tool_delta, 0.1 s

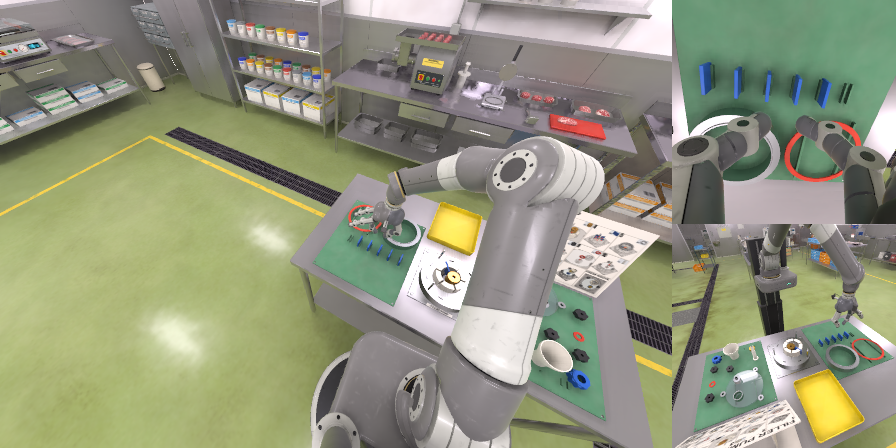R 186 763 536, -7 100 3, -91 -8 41, 24, tips 0 -25 176, 30 124 157, 0 22 178, -30 124 157. Base. Camera 911, 0 80 60, 100 0 0

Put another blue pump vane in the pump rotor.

R497539516499499506501t500499500i500500500m500500500r500500500 B500500500
